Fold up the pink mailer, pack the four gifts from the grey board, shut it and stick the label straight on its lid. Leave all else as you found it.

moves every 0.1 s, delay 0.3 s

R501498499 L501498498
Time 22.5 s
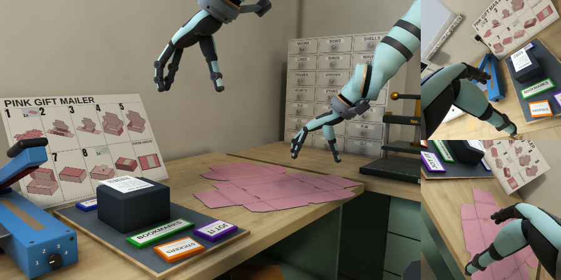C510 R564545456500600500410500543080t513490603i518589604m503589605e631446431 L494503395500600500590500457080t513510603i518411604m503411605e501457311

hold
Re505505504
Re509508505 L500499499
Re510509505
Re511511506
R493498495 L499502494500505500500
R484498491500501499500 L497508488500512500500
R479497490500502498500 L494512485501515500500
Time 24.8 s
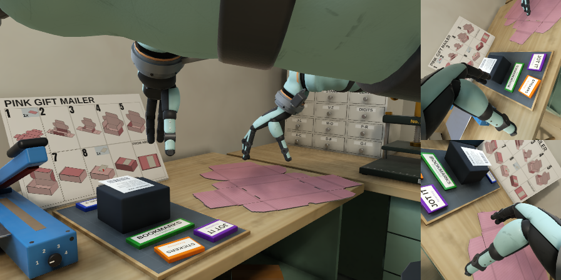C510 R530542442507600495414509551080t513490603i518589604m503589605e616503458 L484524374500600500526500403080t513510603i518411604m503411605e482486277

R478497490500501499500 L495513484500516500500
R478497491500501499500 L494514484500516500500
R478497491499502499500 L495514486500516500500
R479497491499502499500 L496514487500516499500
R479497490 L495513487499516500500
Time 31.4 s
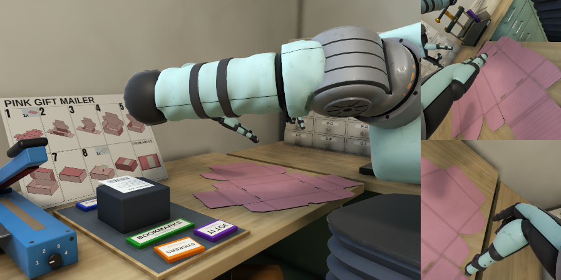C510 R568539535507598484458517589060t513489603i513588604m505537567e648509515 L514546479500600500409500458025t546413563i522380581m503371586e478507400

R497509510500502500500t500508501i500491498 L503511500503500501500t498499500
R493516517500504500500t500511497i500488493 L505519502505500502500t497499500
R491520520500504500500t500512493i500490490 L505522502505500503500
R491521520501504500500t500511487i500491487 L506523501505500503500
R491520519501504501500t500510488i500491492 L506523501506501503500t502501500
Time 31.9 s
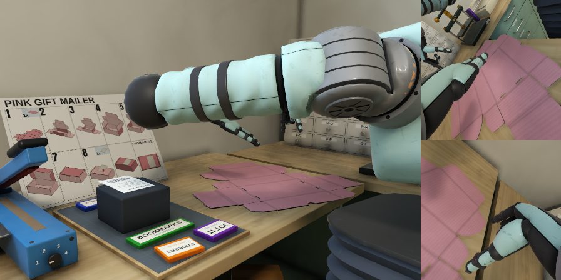C510 R567543540507598484461518590047t513497604i513577604m505536563e645511515 L515551479499600504409501458024t546412563i522380581m503371586e478511399

R490519519501504501500t500511492i500492495 L506522502506501502500
R489520520501504500500t499503500i500498500m500500499 L505521502506500502500
R489521521501504500500t500500499i500499500m500501500 L505522502506500503500
R490521521501504501500t500502499i500498499 L505522502506500503500
R491520521501504501500t501509497i502491497m500500499 L506521502505500502500
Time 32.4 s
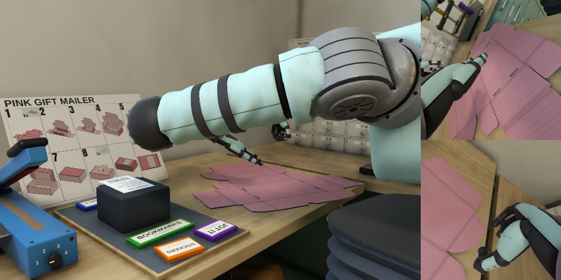C510 R561555552506598483468518593025t513512591i513565592m505536562e636517513 L517564481494599514409500458025t547413563i522380581m503371586e480520397

R491520521501503500500t501516496i502486495m500500497 L506522501505500502500
R492518517501503500500t501501500i500501501m500499500 L504520500505500503500
R496509508t500497501m500500501 L502510499
hold
R501498499 L501498499501501500500
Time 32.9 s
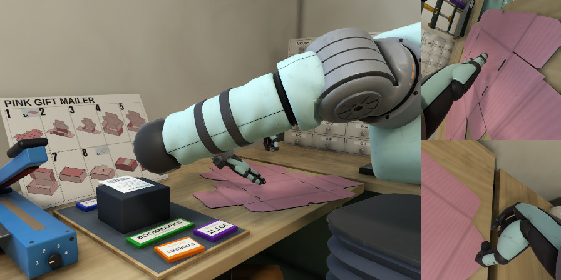C510 R555567563505598482475519595011t514522589i515555589m505537560e624519510 L519577483489596524409500458025t547413563i522380581m503371586e482529395

L501498499
Rt500499500
L501501499
L501506499
L500509499
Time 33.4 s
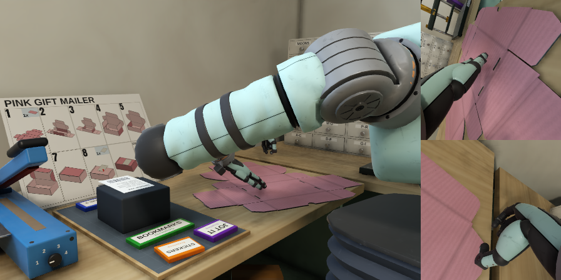C510 R555568564505598483475518595021t513516591i514563592m505537562e623519510 L520578483489596525409500459025t547413563i522380581m503371586e483530395

L500507499
L501504499
L501503499i500499500m501503503
Li501500500m501503503
L501502500i501501502m501502502
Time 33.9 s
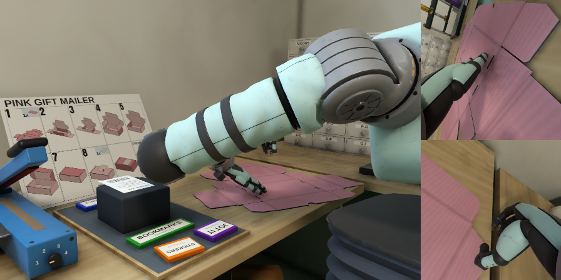C510 R555568564505598483475518595022t514515591i514563592m505537562e623519510 L520582483489596525409500459026t547413563i522379580m503370585e484532395

Li502501501m502501501
L500502499i502502502m502501501
hold
Lm502502502
L501502499i502503503
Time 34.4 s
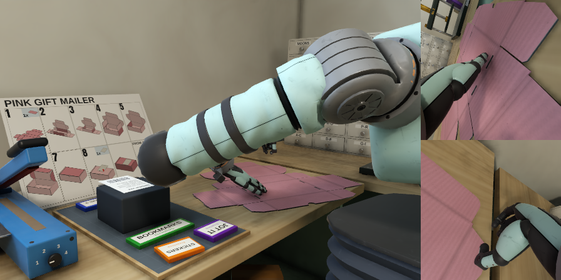C510 R555568564505598483475518595022t514515591i514563592m505537562e623519510 L520582483490596526409502459027t547413563i522378579m503370584e484533394

Li502502502
Li502503503m502503503
L500502500i503502501
Li503503503
R501500499501501500500 Li503502501m502503503
R500505498502502501500 Li503504502
R499510498503503501500 L500503499i503503501
R499511498503504501500
R499511498503504501500 Li502503501
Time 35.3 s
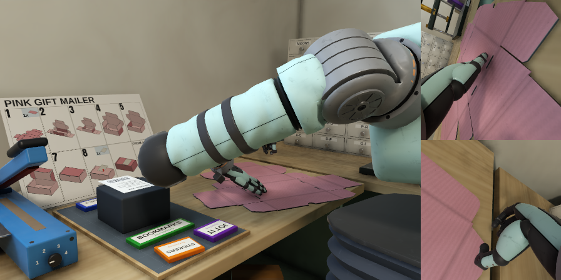C510 R555569564504599484477516596022t514515591i514563592m505537562e623520510 L520582483491596526409503459026t547413563i522378580m504371585e484533394

R499511498503504501500 Li502504502m502503504
R500509498503503501500 Li502504503
R500504498 Li502504504
L500502499i502503505
L500503499i502503506m502504505
